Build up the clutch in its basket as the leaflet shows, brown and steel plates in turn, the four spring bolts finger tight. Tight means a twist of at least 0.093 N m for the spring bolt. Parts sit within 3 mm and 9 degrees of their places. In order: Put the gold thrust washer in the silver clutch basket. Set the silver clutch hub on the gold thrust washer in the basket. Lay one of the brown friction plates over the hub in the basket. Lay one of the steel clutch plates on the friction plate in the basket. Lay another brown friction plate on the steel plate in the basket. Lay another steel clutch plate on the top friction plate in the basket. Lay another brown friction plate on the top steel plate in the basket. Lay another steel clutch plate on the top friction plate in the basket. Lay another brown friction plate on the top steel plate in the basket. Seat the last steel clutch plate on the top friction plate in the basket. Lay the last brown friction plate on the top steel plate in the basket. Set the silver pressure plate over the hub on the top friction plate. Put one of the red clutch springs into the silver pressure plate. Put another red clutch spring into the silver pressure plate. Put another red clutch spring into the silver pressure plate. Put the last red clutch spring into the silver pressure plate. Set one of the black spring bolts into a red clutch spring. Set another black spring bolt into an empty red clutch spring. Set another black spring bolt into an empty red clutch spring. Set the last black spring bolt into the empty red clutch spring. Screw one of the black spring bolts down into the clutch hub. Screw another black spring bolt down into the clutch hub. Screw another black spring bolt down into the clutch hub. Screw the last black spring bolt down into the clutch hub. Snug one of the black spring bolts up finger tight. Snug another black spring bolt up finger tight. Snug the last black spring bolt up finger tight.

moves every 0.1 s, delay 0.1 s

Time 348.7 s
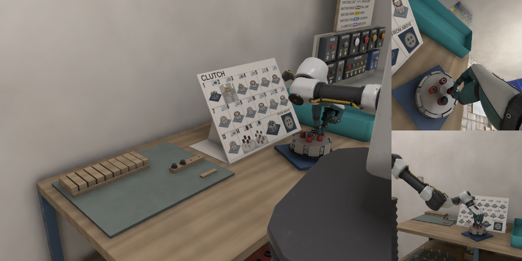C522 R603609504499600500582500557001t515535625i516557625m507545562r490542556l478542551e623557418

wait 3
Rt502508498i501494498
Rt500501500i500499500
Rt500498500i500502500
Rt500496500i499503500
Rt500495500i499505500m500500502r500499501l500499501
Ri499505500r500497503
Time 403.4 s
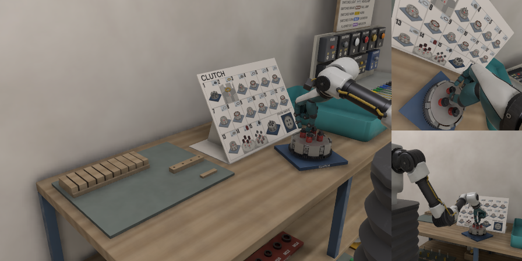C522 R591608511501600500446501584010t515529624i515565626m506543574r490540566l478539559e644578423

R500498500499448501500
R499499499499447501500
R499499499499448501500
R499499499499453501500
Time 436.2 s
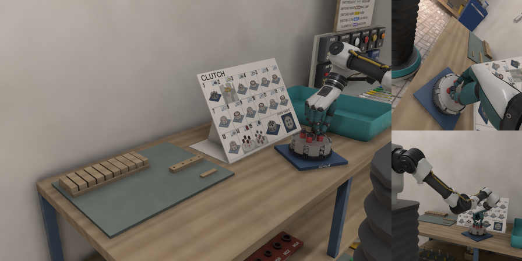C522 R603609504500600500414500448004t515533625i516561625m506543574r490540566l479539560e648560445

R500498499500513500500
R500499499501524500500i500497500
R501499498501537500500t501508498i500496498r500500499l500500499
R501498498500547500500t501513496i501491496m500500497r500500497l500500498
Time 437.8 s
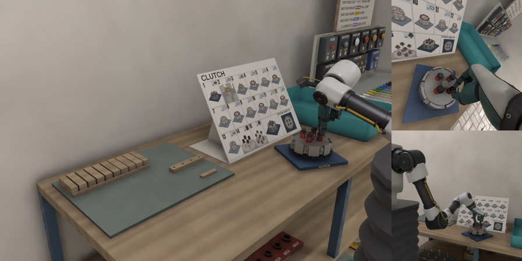C522 R604609504498600500531500595000t513535624i516557625m506544564r490541557l478541551e641583415

R499498499500556498500t504513496m500501499r500502499l500501500
R499498499499556499500
R499498499500547499500
R499497499500526499500
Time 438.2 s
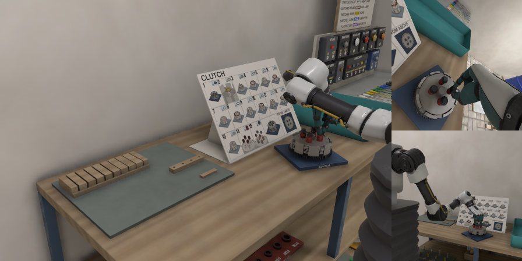C522 R604609504499600501588501547001t513535624i516557625m506545563r490543556l478542551e622577421

R499498498499509499500
hold
hold
R499496499500494500500t504511496i502490496
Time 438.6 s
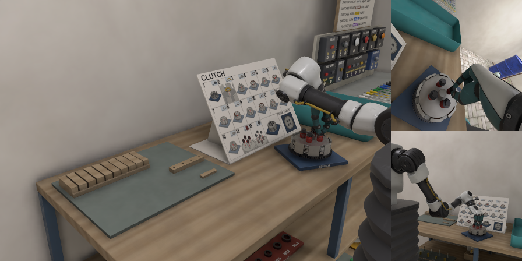C522 R604609504500600501594500534001t513535624i516557625m506545563r490543556l478542551e618573425

R499495499500486500500t501504499i500496499
R500496499500470500500t500499500i500501500
R500496500500455500500t499497500i499503500
R501497499500447500500t499495500i499504500
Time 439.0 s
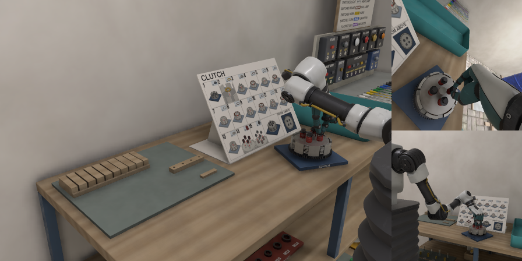C522 R603608504500600500580500560003t514534624i516559625m506545563r490543556l478542551e621576422

R501498499501446500500t500495500i499505500m500501503r500499502l500500502
R500499499501446500500t501497500m500498507r500498506l501498505
R499499499500445500500i500502500m500499504r500498504l501497504
R499498499500445500500t501500500m500499506r500497504l501498505
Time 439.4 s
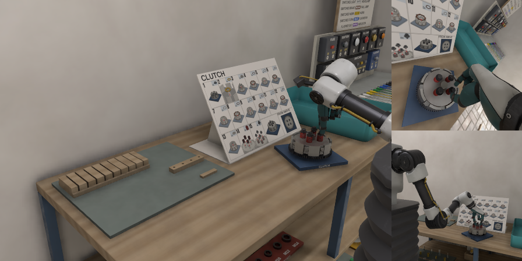C522 R604608505500600500526500596010t514529624i515564625m506545566r490542558l478541553e639582415

R499498499500445500500m500500505r500498503l500500503
R499499498500445501500m500500505r500499503l500500503
R499499498499445501500
R499499499499448501500m500500502r500500502
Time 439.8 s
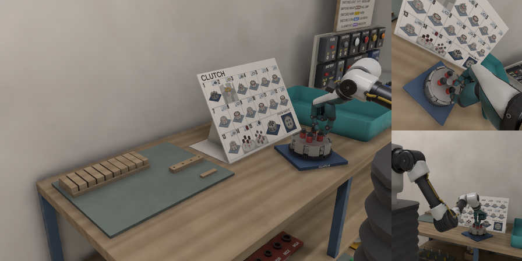C522 R603608504501600501443500582010t514529624i515564626m506543573r490539564l478539559e662577420

R499498500499449500500
R499498499499451500500r500501501
R500498499499450500500r500501501l500500501
R500499499499449501500
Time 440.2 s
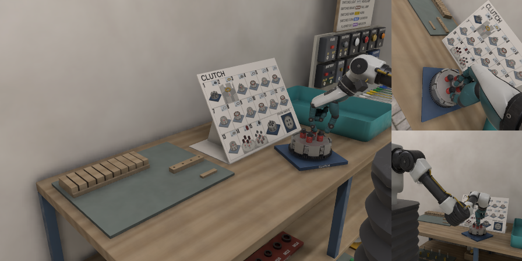C522 R603608504501600501403501526010t514529624i515564626m506543574r490540565l479539559e670567432

R500499499499448501500
R499500499499451500500
R499500499499455499500
R499499497499467499500
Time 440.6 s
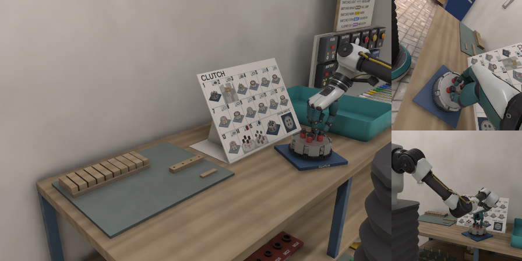C522 R603608504500600501406501465010t514529624i515564626m506543574r490540566l478539560e655562442

R499498497499482500500
hold
hold
R501498498
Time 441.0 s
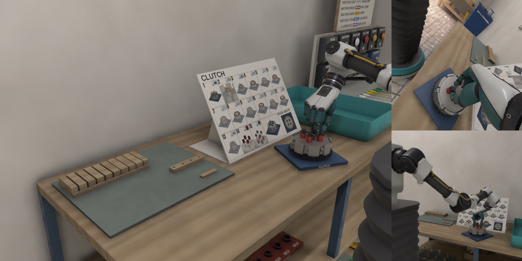C522 R603609504500600501421500438010t514529624i515564626m506543574r490540566l478539560e645559447

hold
hold
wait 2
R500498498500502500500t500505500i500495500
R500498497500505500500
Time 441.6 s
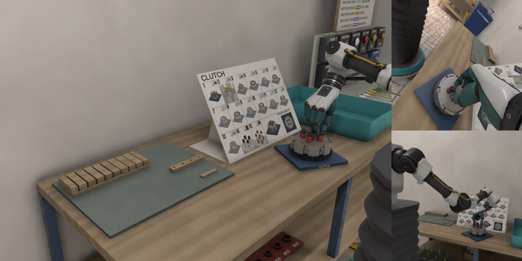C522 R603609504500600500421500439010t514529624i515564626m506543574r490540566l478539560e645559447

Rt500505500i500494500
R501498498500504500500t501500500i501494500
R500499499500512500500t501499500i501494500
R500499499500524500500t501502499i501498499
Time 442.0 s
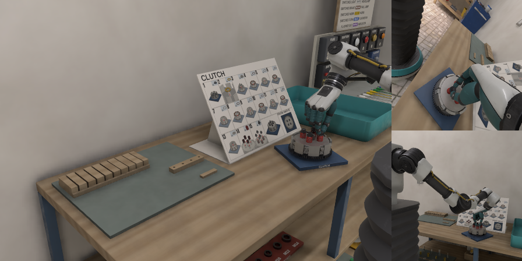C522 R603609504500600500418500443003t514533625i516558626m506543574r490540566l478539560e647560446

R501499499500538500500t501508498i501493497m500500499r500500499l501500499
R502499499500548500500t501513496i502489495m500500497r500500497l501500497
R502498498500552500500t502515496i502486495
R501498498501551500500i502485494m500500497r500500497l501500497
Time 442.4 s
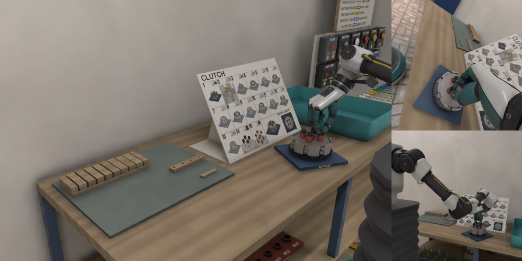C522 R603609504501600500401501486001t514534624i516557625m506543573r491540565l479539559e661564439

R500498499501551500500t503512496i502486494m500500497r500500497l501500497
R500499499501551501500m500500497
R500498499501551501500m500500497r499500497l500500498
R500498498501552500500
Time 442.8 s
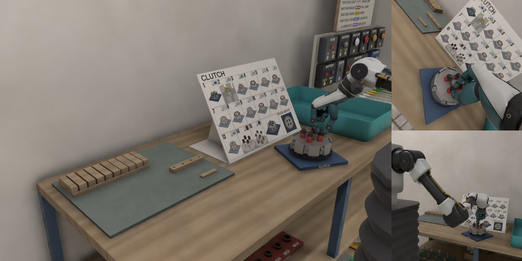C522 R603609504500600499416500554000t514535624i516557625m507544569r491540561l480539555e670570428

R500498499500555499500i502486495m500500497r500501497l500500498
R500498499500557499500
R500498499501557499500m500500497r500501498l500501498
R500498498501558499500
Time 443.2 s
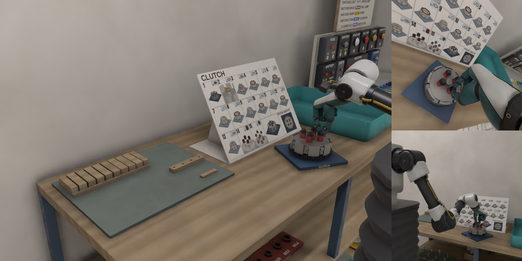C522 R603609504499600499475500597000t515535624i516557625m507544566r491540558l479539553e655580417

R500498498500557499500m500501498r499501499
R500498498500557499500
R500498498500558499500m500501498r500502499l500501499
R499498498500558499500
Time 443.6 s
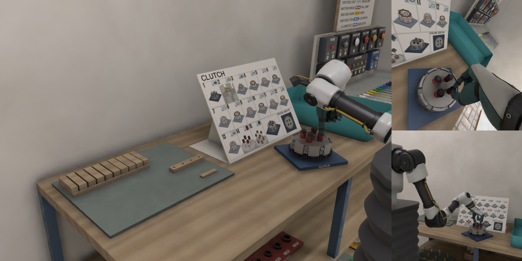C522 R604609504499600500552500586001t515535624i516556625m507545564r490541557l479540552e632582416

R499498498500552499500
R499497498499531499500
hold
hold
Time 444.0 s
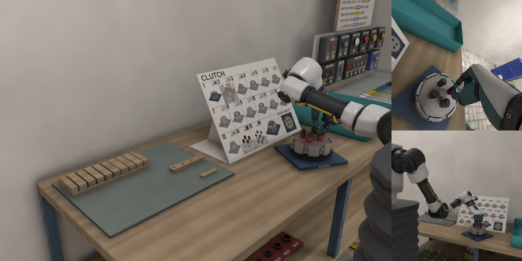C522 R604609504500600501593500536001t514535624i516556625m507545562r490543556l478541551e618574424

hold
R500498498
R500497498500499500500t502509498i502491497
R500496498500493500500t500502499i500498499
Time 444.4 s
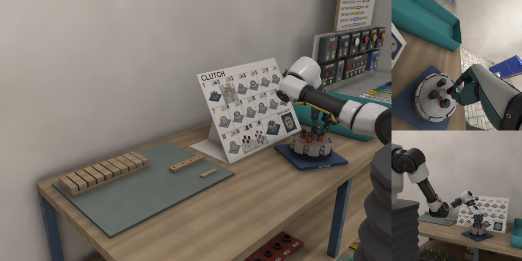C522 R604609504500600500594500535001t515535624i516556625m507545562r490543556l478541551e618574425

R500495499500483500500t500498500i500501500
R500496499501467500500t499496500i499503500
R500497499501453500500t500495500i500504500
R500499498500447500500t500498500
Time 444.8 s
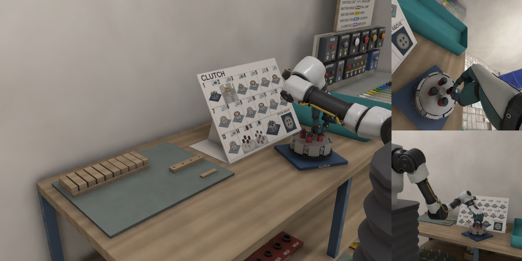C522 R603608504500600500583500556004t514532624i516558625m507545562r490543556l478541551e622577421

R500498499500446500500i500502500
R500498500500445500500i499503500m500499505r500500503l500500503
R500498500501445500500t501500500m500499504r500499504l500499503
R499498499501444500500m500499508r500498507l501498506
